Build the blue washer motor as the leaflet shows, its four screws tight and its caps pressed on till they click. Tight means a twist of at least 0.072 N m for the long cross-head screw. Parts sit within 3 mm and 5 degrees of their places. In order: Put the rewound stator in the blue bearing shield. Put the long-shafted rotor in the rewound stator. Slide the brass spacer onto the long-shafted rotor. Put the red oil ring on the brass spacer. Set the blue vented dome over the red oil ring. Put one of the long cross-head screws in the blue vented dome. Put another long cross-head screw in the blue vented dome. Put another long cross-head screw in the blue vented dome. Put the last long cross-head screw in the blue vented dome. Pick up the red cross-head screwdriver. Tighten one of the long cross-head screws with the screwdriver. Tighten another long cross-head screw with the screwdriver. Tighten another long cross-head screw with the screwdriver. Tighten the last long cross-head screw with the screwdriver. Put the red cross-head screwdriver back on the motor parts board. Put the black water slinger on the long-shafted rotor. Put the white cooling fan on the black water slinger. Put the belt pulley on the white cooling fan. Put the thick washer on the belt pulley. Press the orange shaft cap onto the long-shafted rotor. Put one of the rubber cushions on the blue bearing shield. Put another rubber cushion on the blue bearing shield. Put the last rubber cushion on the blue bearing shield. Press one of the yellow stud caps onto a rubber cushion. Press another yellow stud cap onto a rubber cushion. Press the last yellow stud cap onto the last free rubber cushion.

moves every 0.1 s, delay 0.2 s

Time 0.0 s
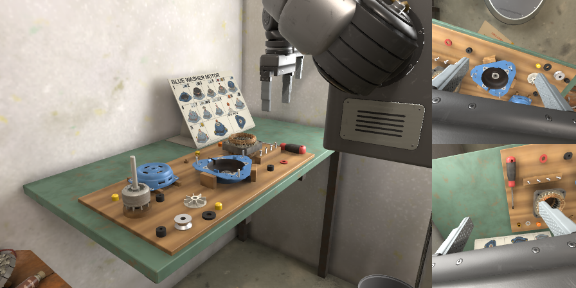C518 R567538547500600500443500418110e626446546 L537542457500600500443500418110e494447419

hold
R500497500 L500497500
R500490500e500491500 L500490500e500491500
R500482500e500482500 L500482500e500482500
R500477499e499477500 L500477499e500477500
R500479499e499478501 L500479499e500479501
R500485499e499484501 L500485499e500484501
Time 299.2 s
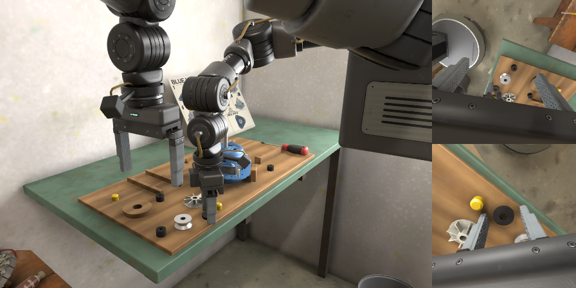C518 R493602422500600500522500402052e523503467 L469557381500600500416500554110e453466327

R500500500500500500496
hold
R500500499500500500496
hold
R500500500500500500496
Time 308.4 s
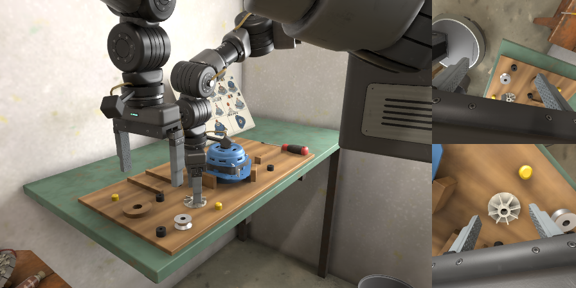C518 R483598440500600500522500402080e524499474 L469557381500600500416500554110e453466327

R500505500
hold
hold
R501500501500500500493
hold
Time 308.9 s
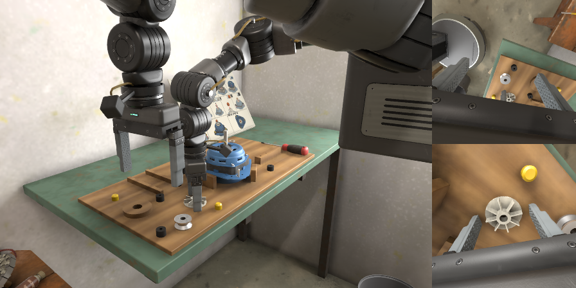C518 R483602440500600500522500402080e524501473 L469557381500600500416500554110e453466327

R500500500500500500493
hold
R500500500500500500493
hold
R500500500500500500493
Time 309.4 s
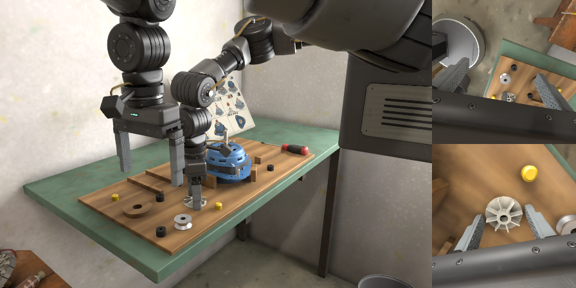C518 R483602440500600500522500402061e524501473 L469557381500600500416500554110e453466327

hold
hold
hold
R501500500500500500493
R501500500500500500504
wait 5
R502487505
R504474512500501500500
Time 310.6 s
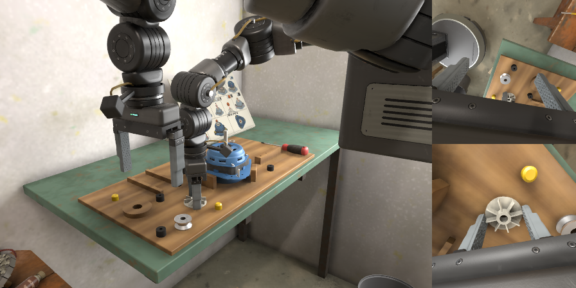C518 R483602440500600500522500402059e524501474 L469557381500600500416500554110e453466327

R507464522500502500500e507471526
R511463530500503500500e512468532
R513461535500504500500e516468534
R513461535500504499500e518469533
R512462534500503499500e519471530
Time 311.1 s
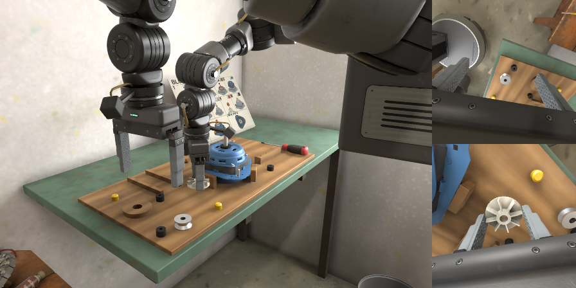C518 R487586452499600500518500402059e529488487 L469557381500600500416500554110e453466327

R512462534500503499500e521472529
R513462535500503500500e523473528
R513463535500504500500e525474527
R513466537500504500500e526475525
R513473537500504499500e524481522
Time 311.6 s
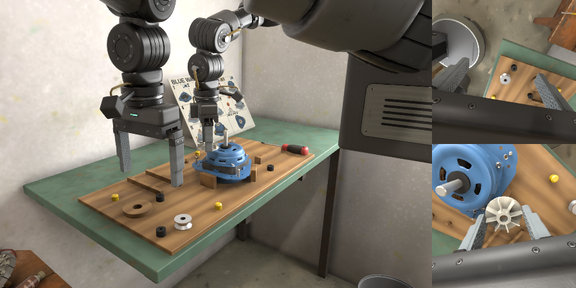C518 R493568467499600500513500401059e540474502 L469557381500600500416500554110e453466327

R509486525e516489514
R504498511
R501504502
R499503499
hold
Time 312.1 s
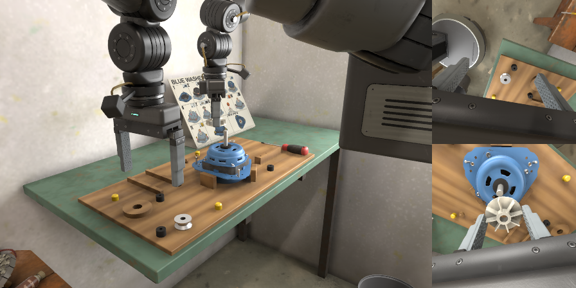C518 R498560480500600500509500400059e547469508 L469557381500600500416500554110e453466327

hold
hold
hold
R503501500
R506502501
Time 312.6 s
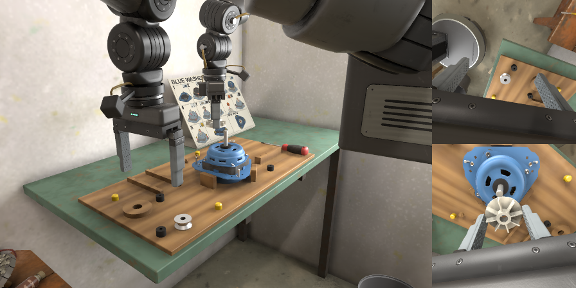C518 R497561480500600500509500400059e547469508 L469557381500600500416500554110e453466327

R510504501
R514504501
R515505502
R514505501
R509506501
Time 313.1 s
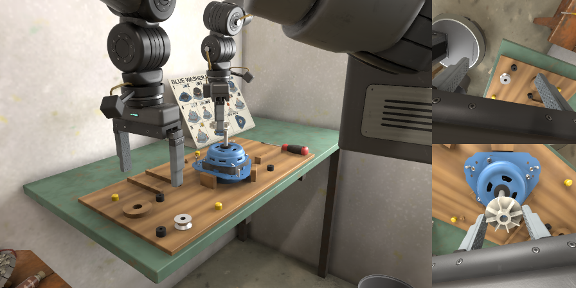C518 R502562480500600500509500400059e550470511 L469557381500600500416500554110e453466327

R504506500
R500506500
R500506500
R500504500
R500502500
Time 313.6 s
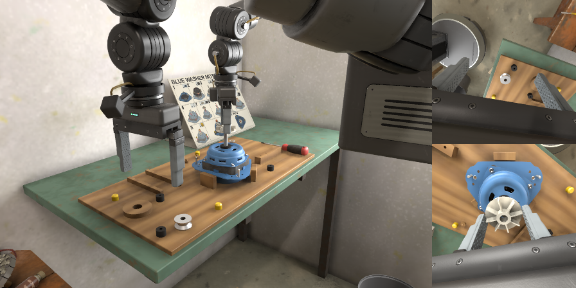C518 R505565480500600500509500400059e550472513 L469557381500600500416500554110e453466327

R500501500
hold
hold
hold
R500506500
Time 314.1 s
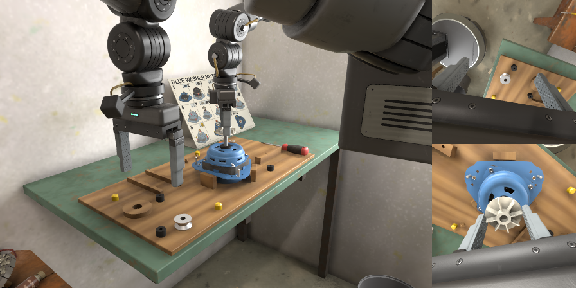C518 R505566480500600500509500400059e550473513 L469557381500600500416500554110e453466327

R500513500
R501522500
R501525500
R500520500
R500511500e497505498
hold
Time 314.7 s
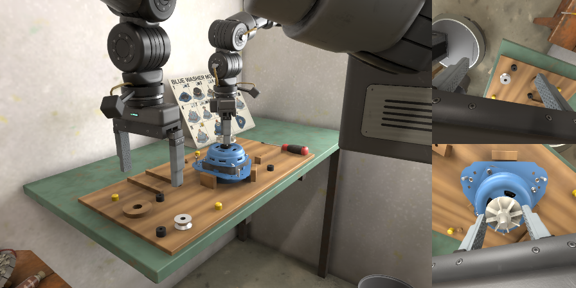C518 R505576480500600500509500400059e548480513 L469557381500600500416500554110e453466327

hold
hold
hold
R500501500500500500514
R500501500500500500508
hold
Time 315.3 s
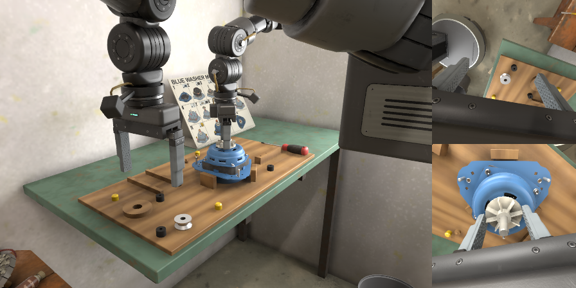C518 R505576480500600500509500400059e548480513 L469557381500600500416500554110e453466327

hold
R500496500
R501489500
R501484500
R500483500
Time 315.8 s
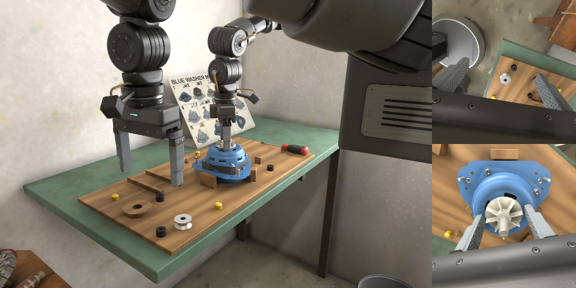C518 R505576480500600500509500400067e549479513 L469557381500600500416500554110e453466327

R500487500
R500493500
R500498500
hold
hold
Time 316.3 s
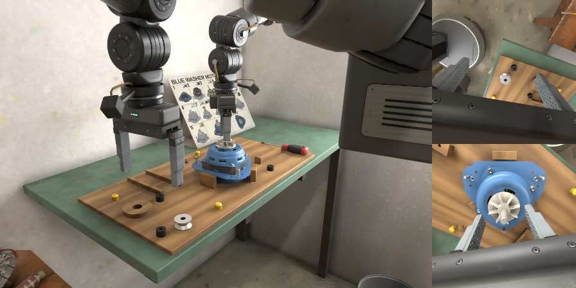C518 R505570480500600500509500400067e549475513 L469557381500600500416500554110e453466327

B500500505
B500500518
L500500499 B500500536
R499500498500500500500 B500500551
L499500496 B500500560
R499499497 L500500497 B500500562
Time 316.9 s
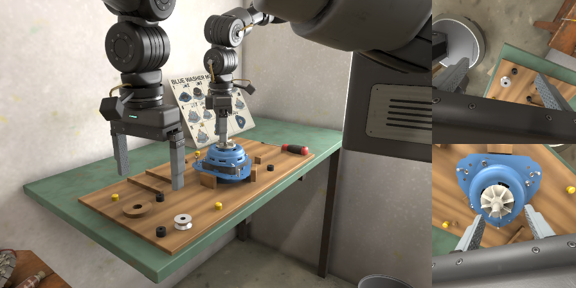C518 R496570472500600500518500402067e537475508 L470557370500600500411500546110e459466314

B500500558
B500500546
R501500502 B500500529
L500500502
R501501504 L500500503
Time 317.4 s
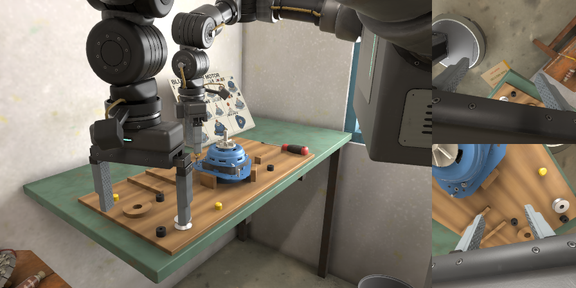C518 R481570452500600500535500406067e515475495 L474557347500600500404500529110e474466289

L500499503
R501500501
hold
hold
hold
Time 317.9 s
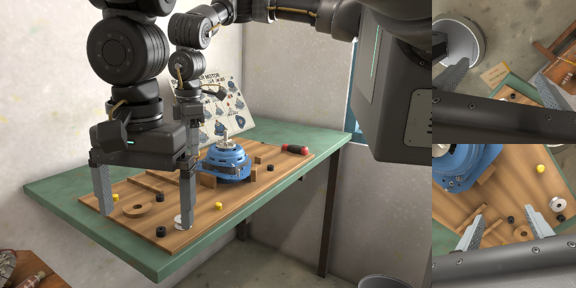C518 R481570452500600500536500407067e515475496 L474557347500600500404500528110e474466290

hold
R500504493500500500493
R499509483
R498517470
R497522461
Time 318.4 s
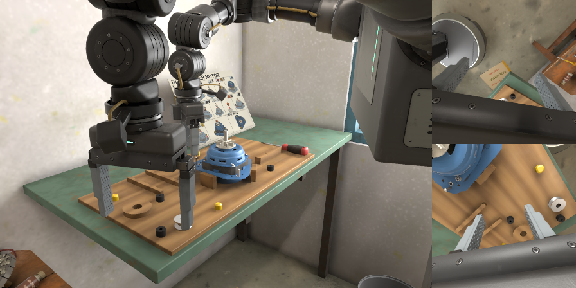C518 R481571449500600500536500407066e513477493 L474557347500600500404500528110e474466290

R497525456
R496525456
R497525456e485519459
R497524457
R498521461
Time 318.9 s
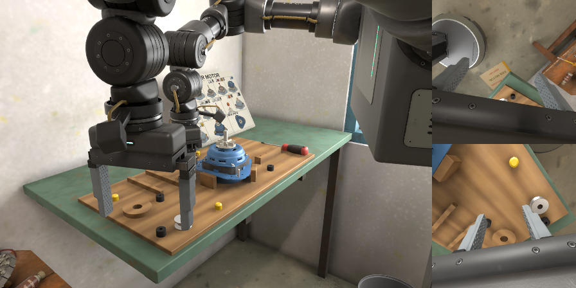C518 R479584428500600500536500407060e505487475 L474557347500600500404500528110e474466290

R498518467
R498513478
R499509486
R500503494
hold
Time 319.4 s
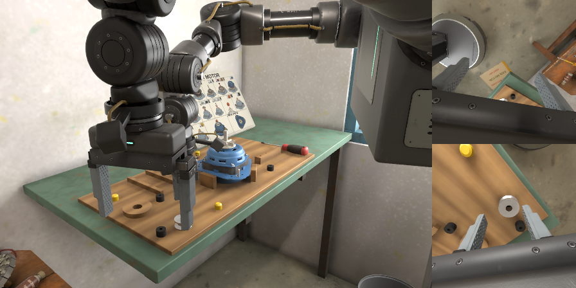C518 R478592413500600500536500407060e502494461 L474557346500600500404500528110e474466290

hold
hold
R500507500
R500514500
R501520501
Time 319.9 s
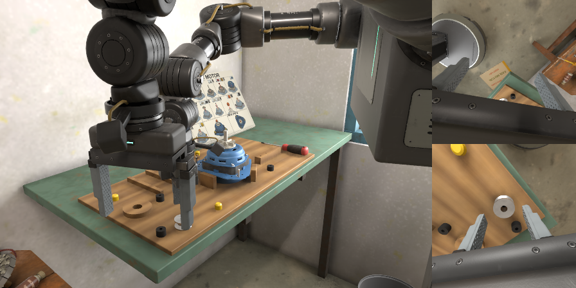C518 R478593412500600500536500407060e502495461 L474557346500600500404500528110e474466290

R500520501
R500517500
R500512500
R500506500
R501502500
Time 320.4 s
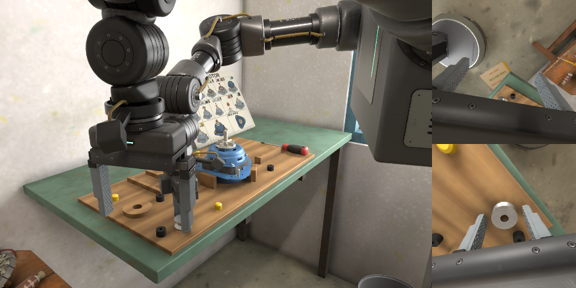C518 R478602413500600500536500407060e502502460 L474557346500600500404500528110e474466290

Re500498500
R501500500500500500492
hold
R500500500
R500500500500500500492
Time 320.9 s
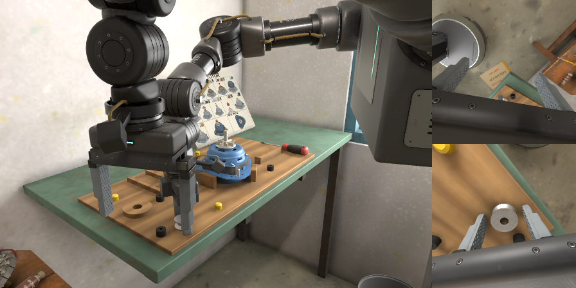C518 R478602413500600500536500407052e502502459 L474557346500600500404500528110e474466290

hold
R500500500500500500492
hold
R500500500500500500492
hold
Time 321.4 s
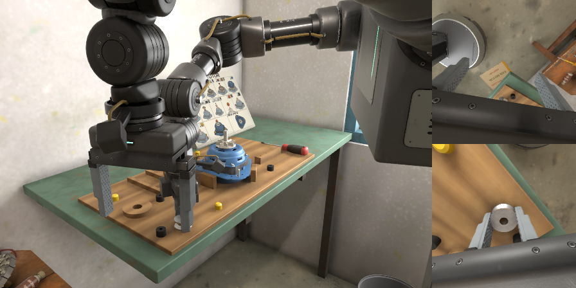C518 R478602412500600500536500407037e502502459 L474557346500600500404500528110e474466290

R500499500500500500492
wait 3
R503488509
R507476519
R511469533e505473537
R515469543e509472546
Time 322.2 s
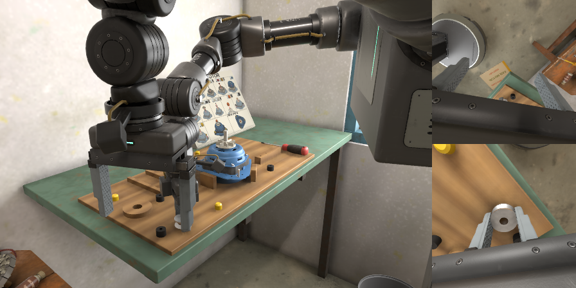C518 R479599415500600500536500407037e502498464 L474557346500600500404500528110e474466290

R516470548e514474551
R517471550e518473551
R517471550
R517470550
R517471549
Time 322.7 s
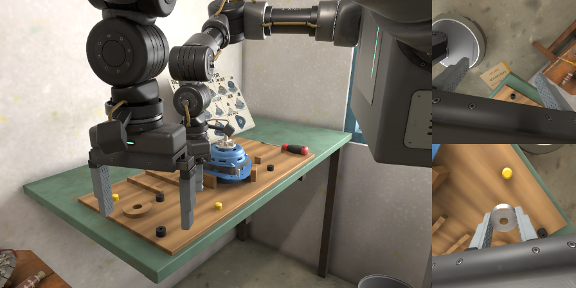C518 R487582439500600500536500407037e510484488 L474557347500600500404500528110e474466290

R516470549
R516470549e534476541
R516471549e537476539
R517471549e539478536
R516473546e539482533
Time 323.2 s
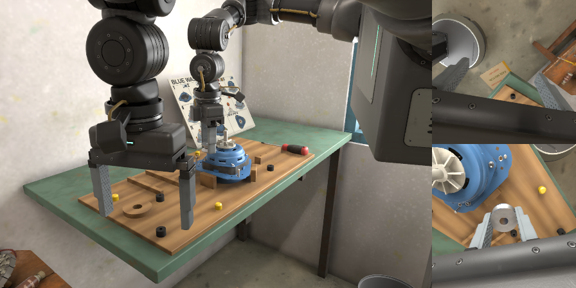C518 R495568464500600500536500407037e526473510 L474557347500600500404500528110e474466290

R512482534e529489523
R507493519e516497513
R502500507e505499504
R499502501500500500500
R499502499
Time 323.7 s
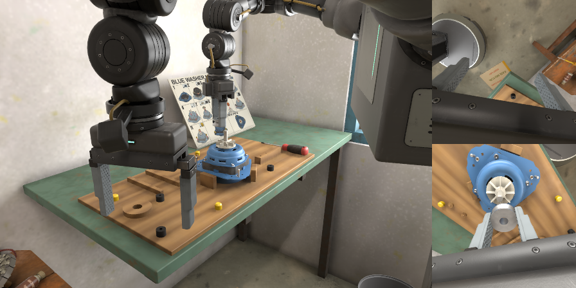C518 R500560479500600500536500407037e538468520 L474557347500600500404500528110e474466290

hold
hold
R503501501
R506503502
R510505503
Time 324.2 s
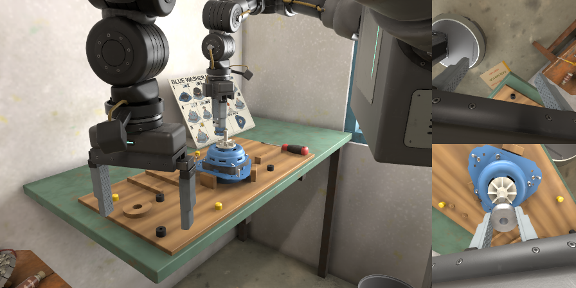C518 R500561479500600500536500407037e538469521 L474557347500600500404500528110e474466290

R513506504
R511507503
R505507502
R501507500
R500506500
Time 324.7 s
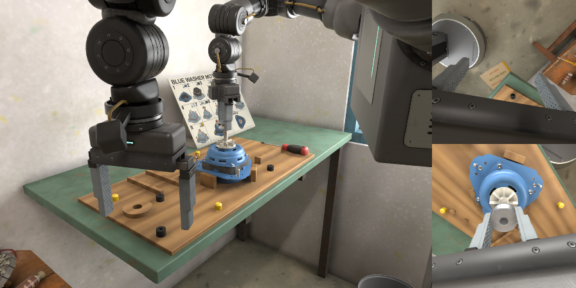C518 R505564480500600500536500407037e541471523 L474557347500600500404500528110e474466290

R500504500
R501503500
hold
hold
hold
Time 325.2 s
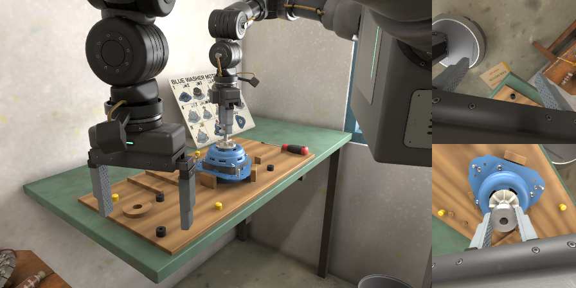C518 R505566480500600500536500407037e540473523 L474557347500600500404500528110e474466290

R500505500
R500510500
R500515500
R500515501
R500512501
R501506500
